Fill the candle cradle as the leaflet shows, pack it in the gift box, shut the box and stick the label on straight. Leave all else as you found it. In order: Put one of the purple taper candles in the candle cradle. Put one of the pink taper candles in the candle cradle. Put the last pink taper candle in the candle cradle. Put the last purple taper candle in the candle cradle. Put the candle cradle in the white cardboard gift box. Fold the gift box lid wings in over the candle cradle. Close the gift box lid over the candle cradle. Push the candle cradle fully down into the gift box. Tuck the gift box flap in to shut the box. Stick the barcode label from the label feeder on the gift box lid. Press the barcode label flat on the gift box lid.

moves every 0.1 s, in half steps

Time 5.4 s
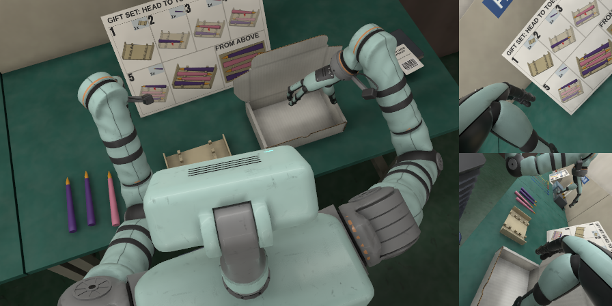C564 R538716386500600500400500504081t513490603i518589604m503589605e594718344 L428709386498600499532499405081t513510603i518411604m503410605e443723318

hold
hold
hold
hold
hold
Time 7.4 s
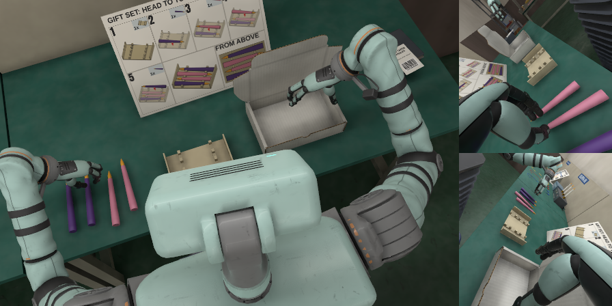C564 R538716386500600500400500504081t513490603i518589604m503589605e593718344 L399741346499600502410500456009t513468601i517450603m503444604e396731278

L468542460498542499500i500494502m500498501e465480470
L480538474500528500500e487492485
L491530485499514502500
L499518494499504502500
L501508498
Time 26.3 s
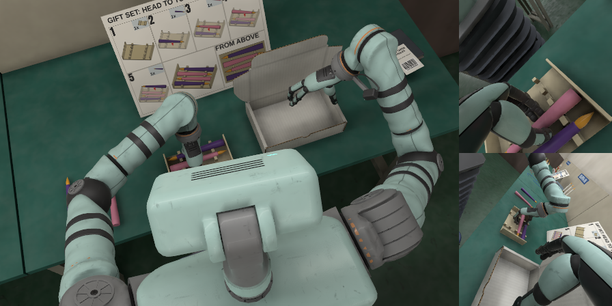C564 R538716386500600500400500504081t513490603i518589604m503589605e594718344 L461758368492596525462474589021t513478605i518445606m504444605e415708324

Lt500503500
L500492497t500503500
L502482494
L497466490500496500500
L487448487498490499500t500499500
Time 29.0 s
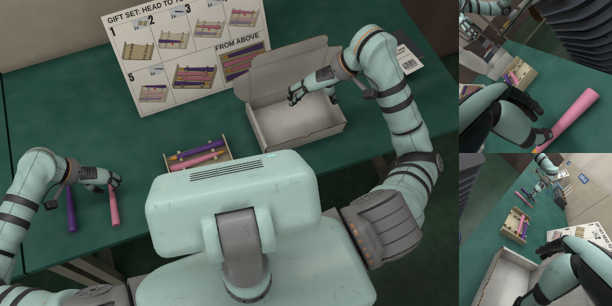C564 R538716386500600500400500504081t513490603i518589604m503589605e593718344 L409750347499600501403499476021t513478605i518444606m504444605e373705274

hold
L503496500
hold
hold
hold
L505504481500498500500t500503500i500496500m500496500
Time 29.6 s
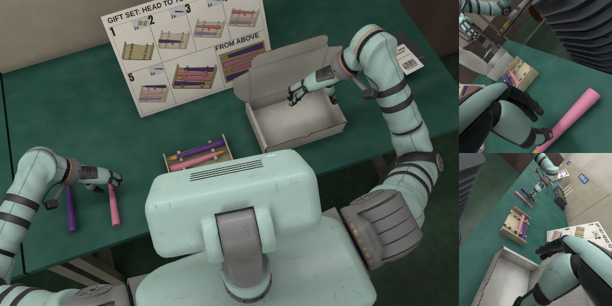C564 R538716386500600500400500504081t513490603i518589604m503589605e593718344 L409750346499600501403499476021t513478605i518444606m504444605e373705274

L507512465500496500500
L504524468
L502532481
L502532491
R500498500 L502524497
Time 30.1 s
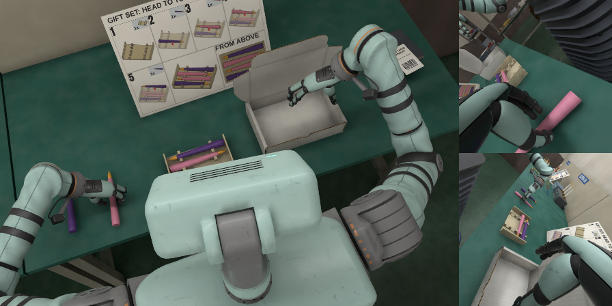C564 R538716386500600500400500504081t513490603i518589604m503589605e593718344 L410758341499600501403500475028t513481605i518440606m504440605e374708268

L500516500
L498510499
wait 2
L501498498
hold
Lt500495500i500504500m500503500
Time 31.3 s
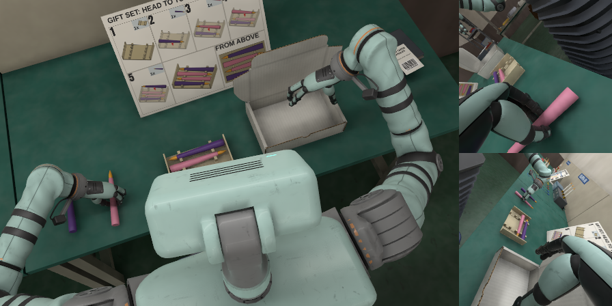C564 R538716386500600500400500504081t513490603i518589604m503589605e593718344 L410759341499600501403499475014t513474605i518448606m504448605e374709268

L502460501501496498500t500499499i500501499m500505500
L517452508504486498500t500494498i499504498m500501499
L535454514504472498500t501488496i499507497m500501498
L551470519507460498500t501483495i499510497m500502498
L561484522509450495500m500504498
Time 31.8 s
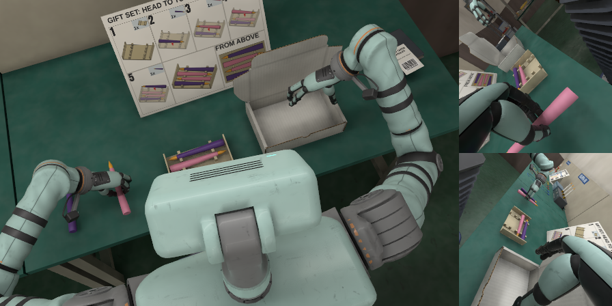C564 R538716386500600500400500504081t513490603i518589604m503589605e593718344 L418750346499600505412502452011t512472605i518449605m504448605e373706267

L568490520509446495500e518536493
L574490519509448495500e527548501
L575492520512448494500i499511496e537558508
L574492522512446494500e552570515
L571492522509446495500e568580520
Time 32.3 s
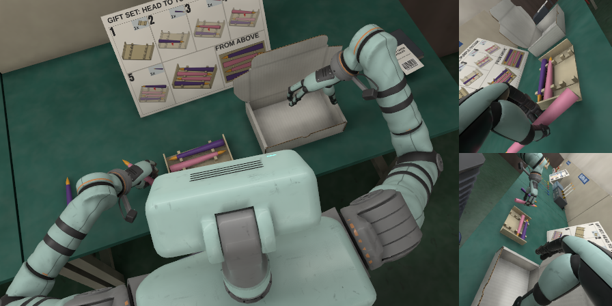C564 R538716386500600500400500504081t513490603i518589604m503589605e593718344 L438748353500599514447512416011t512472605i517449605m504448605e381720268

L569492522511444496500e587584524
L570492524511444496500e604584529
L573490526511446496500e621578533
L575490527511446496500e634566532
L573492526510446497500e641550530
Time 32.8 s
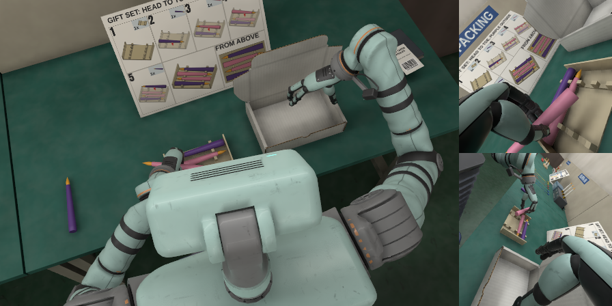C564 R538716386500600500400500504081t513490603i518589604m503589605e593718344 L458746361495598521497521402011t512472605i517449605m504448605e410741277

L573492523508446496500e627530535
L571494519510448497500e609512539
L557504514508458499500e583504526
L538516506506472499500
L519518502503486500500
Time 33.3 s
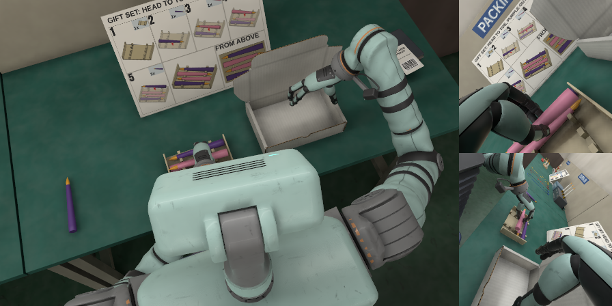C564 R538716387500600500400500504081t513490603i518589604m503589605e593718344 L472748366489596524533527410011t512472605i517449605m504448605e437745284

L504516498
hold
hold
L500498497
hold
hold
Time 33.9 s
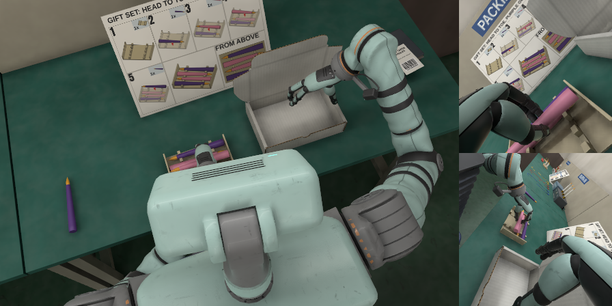C564 R538716386500600500400500504081t513490603i518589604m503589605e593718344 L473750366489596524534527410011t512472605i517449605m504448605e437745283

hold
L497498498
hold
hold
hold
L501504496501498498500
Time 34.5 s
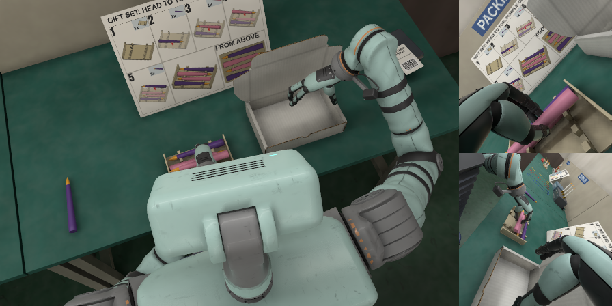C564 R538716386500600500400500504081t513490603i518589604m503589605e593718344 L472750366489596525534527410011t512472605i517449605m504448605e437745283

L502512494501496498500
L501518496500496500500
L500522497
L500522497
L500516497
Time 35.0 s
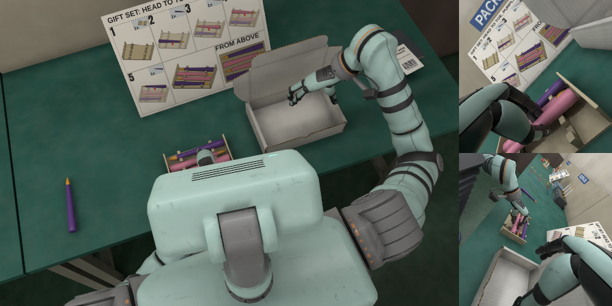C564 R538716386500600500400500504081t513490603i518589604m503589605e593718344 L473757366488596524536527411011t512472605i517449605m504448605e436746281

L498510499t503485495i500510497
L498506499
hold
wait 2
Lt501492498i500505498m500502499
Lt500499500i499500500m500501500
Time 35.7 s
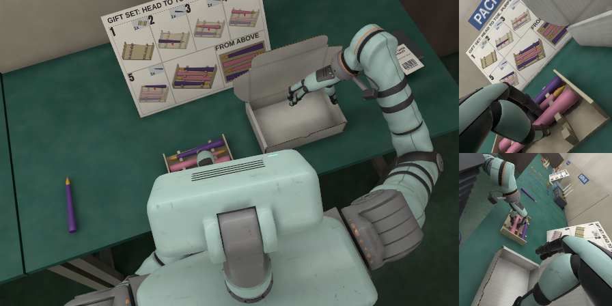C564 R538716386500600500400500504081t513490603i518589604m503589605e593718344 L473758366488596524536527411012t512473605i518449606m504448605e436746281

Lt500501500i500499500m500499500
Lt500501500i500498500m500498500
Lt500502500i500498500m500497500
Lt500502500i500497500m500497500
Lt500504500i500496500m500496500
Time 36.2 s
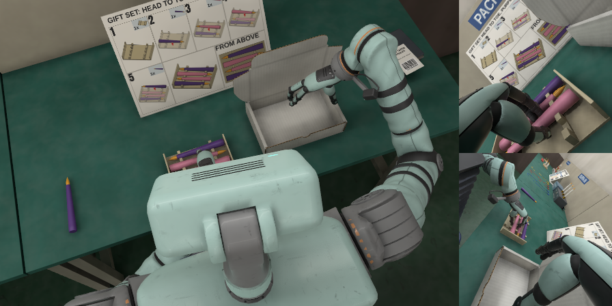C564 R538716386500600500400500504081t513490603i518589604m503589605e593718344 L473758366488596524536527411018t512476605i518445606m504445605e436746281

Li500497500m500496500
Lm500496500
hold
L498492496m500497501
L499482494t501501499
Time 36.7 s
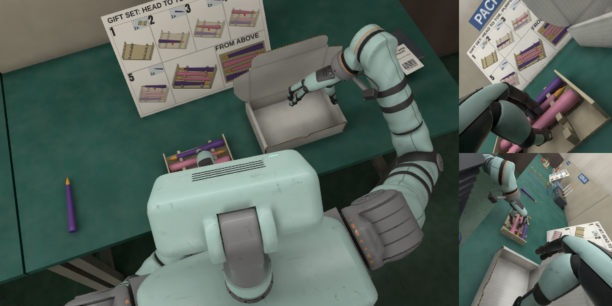C564 R538716386500600500400500504081t513490603i518589604m503589605e593718344 L473757366489596524536527411023t512478605i518443606m504441605e436746281

L495466494500502500500i500499500m500500501e498498506
L483450492499508502500m500502500
L460454487496524502500t500499500i500501500m500503500
L429476478495542504500
L410490473494552505500e349468477
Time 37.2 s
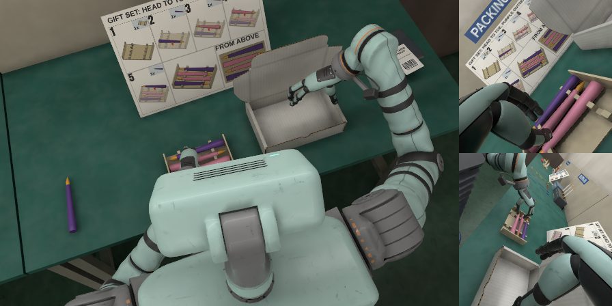C564 R538716386499600500400499504081t513490603i518589604m503589605e593718344 L462749362492597524514525404022t513478604i518444606m504443605e424744279

L401492474491554505500e333442475
L400492476491554505500e336418470
L403492476492556504500e348398464
L405492475492556504500
L405494472491556505500
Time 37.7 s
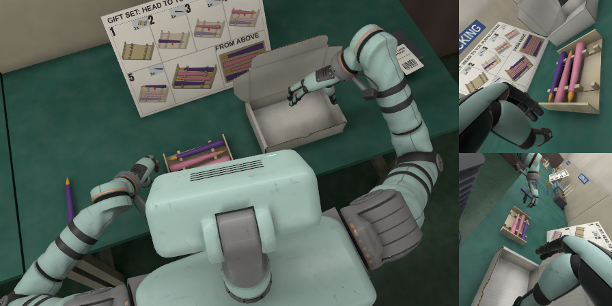C564 R538716386500600500400500504081t513490603i518589604m503589605e593718344 L436747354498598519461516409021t513477604i518444606m504444605e383721269

L402494470489556504500
L398494472490556503500e435374473
L395494475492554504500e460402480
L397494476492552504500e479436489
L403492476492554504500e491468498
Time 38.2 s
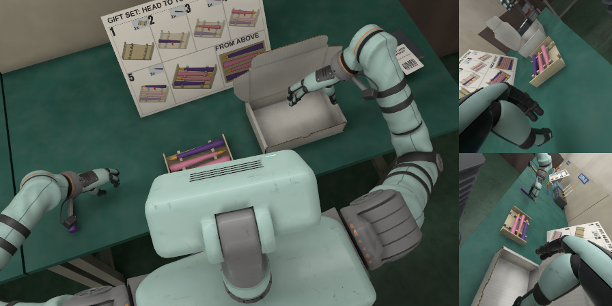C564 R538716386500600500400500504081t513490603i518589604m503589605e593718344 L408746346501599511420507440021t513477604i518444606m504444605e367692262

L408490475491556505500
L408488475491556505500
L408490475491556505500
L420500479492546504500
L441514485492532504500
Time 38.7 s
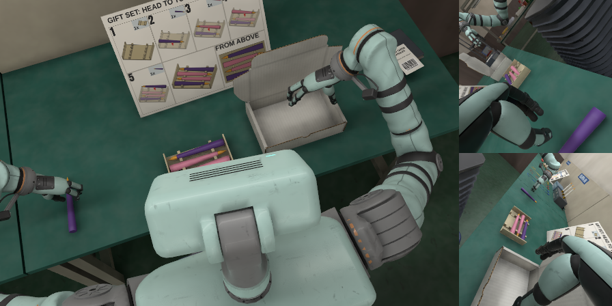C564 R538716386500600500400500504081t513490603i518589604m503589605e593718344 L385745339501600504401502484021t513477604i518444606m504444605e367689266

L465522490495520504500
L486522495
L497514498
hold
hold
L501498498
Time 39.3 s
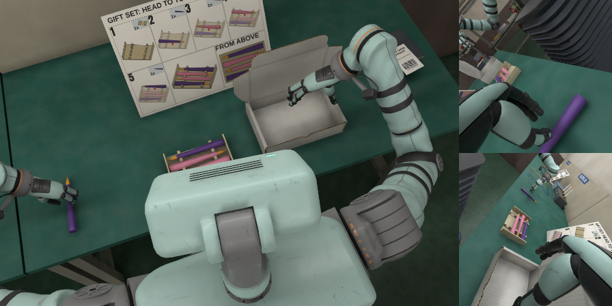C564 R538716386500600500400500504081t513490603i518589604m503589605e593718344 L382750338500600502401500490021t513477604i518444606m504444605e367692270

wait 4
L503498500
hold
L501496498
hold
L501498496t500503500i500497500m500497500
L501508496500490500500t500504500i500496500
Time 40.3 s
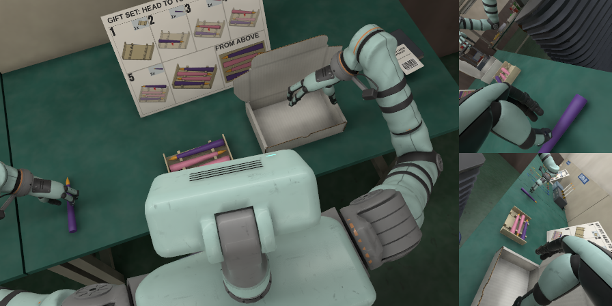C564 R538716386500600500400500504081t513490603i518589604m503589605e593718344 L382750338500600502401500490022t513478604i518444606m504443605e367692269

L500518493499480502500
L499528492499478502500
L499532492502480501500
L501528496502488501500
L502520497
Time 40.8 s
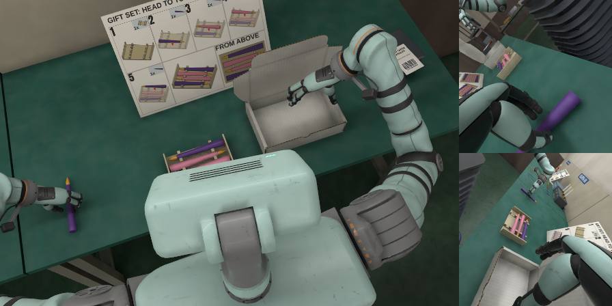C564 R538716386500600500400500504081t513490603i518589604m503589605e593718344 L382758337499600502404499473028t513481604i518440606m504441605e368695265

L502514497
L502508497500500500500
hold
L501498498
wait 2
Lt500495500i500507500m500505500
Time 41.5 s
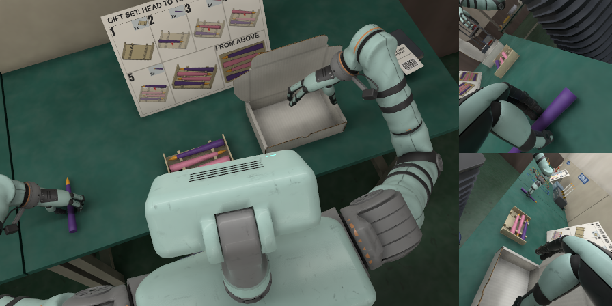C564 R538716386500600500400500504081t513490603i518589604m503589605e593718344 L382760337499600502404499473028t513481604i518440606m504441605e369697266

hold
Lt500495500i500507499m500505500
Lt500496500i500508499m500505500
Lt500496500i500507500m500505500
Li500505500m500505500
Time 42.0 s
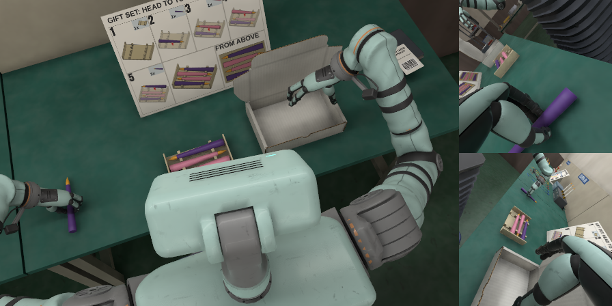C564 R538716386500600500400500504081t513490603i518589604m503589605e593718344 L382760337499600502404499473014t513476605i518449606m504448605e369697266

Lt500501500i500499500m500505500
Lt500498500i500504499m500501500
Lt501492498i500507498m500501499
Lt501486496i499510497m500502498
Lt501484495i499511496m500504498
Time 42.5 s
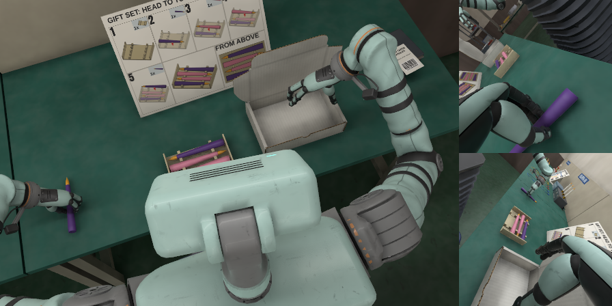C564 R538716386500600500400500504081t513490603i518589604m503589605e593718344 L382760337499600502404499473012t513475605i518451606m504450605e369697266

Lm500504498
Lm500505498
Lt502486496i500511496
L501486498
L501466498
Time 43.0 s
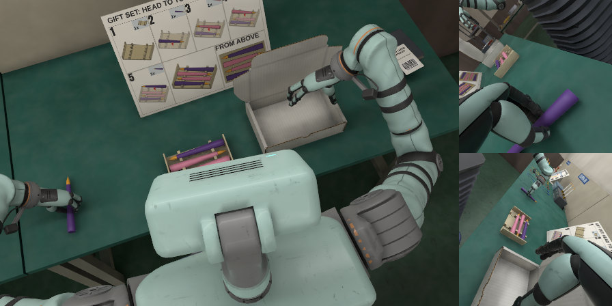C564 R538716386500600500400500504081t513490603i518589604m503589605e593718344 L382759337498600502404499473011t512475604i518451606m504450605e368696265

L516452502502508501500
L542450507502520504500
L572462515504534505500
L597478519502546507500
L612490518504554508500
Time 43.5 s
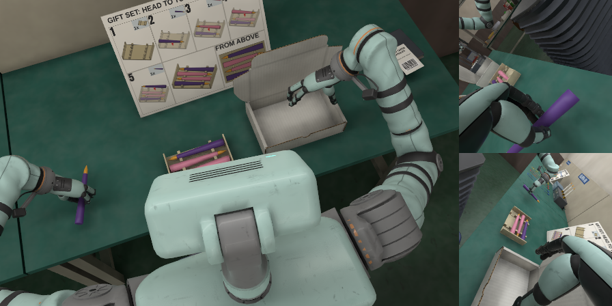C564 R538716386500600500400500504081t513490603i518589604m503589605e593718344 L396750340495600504400495497011t512475605i519451606m504450605e368694271

L618494517505556509500
L615492518504556508500
L609490519504556508500
L608490520505554509500
L611490520505554509500
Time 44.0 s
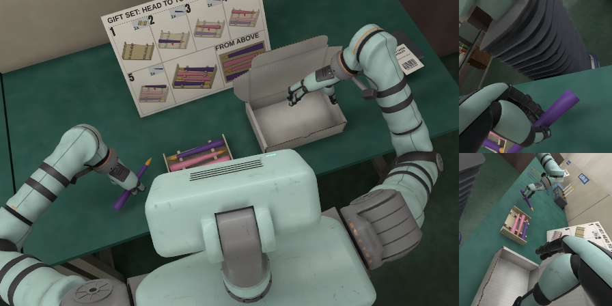C564 R538716386500600500400500504081t513490603i518589604m503589605e593718344 L427748347490599513414485548011t512475605i519451606m504450605e377699294

L614490519505556509500
L611492517505556509500
L609492516504554508500t503485495i498511496
L609492516505554506500
L592498515505546506500
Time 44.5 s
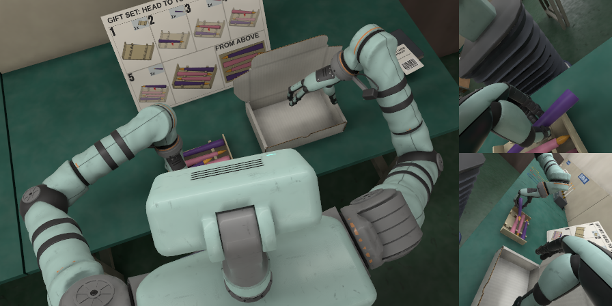C564 R538716386500600500400500504081t513490603i518589604m503589605e594718344 L457747353491597522452476585011t513475604i518451606m503451605e399699320

L561510509504530505500
L530516503503516502500
L507516498
L496510495
L498502496
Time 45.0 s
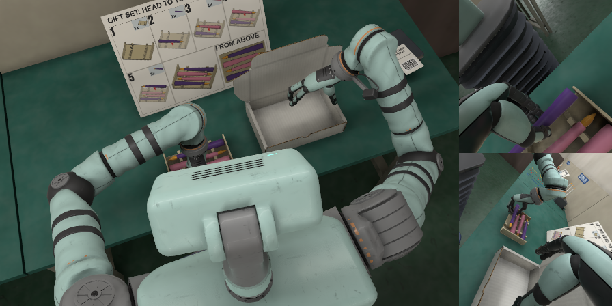C564 R538716386500600500400500504081t513490603i518589604m503589605e593718344 L466751355492596525467473590011t513474604i517451606m503451605e408701325

L500498497501500498500
hold
hold
hold
hold
L497498498
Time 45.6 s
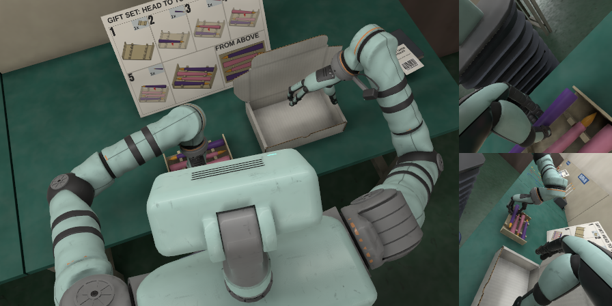C564 R538716386500600500400500504081t513490603i518589604m503589605e593718344 L466751355492596526466473590011t513474604i517451606m503451605e408701325

L495498496
hold
hold
hold
L497502500500504500500
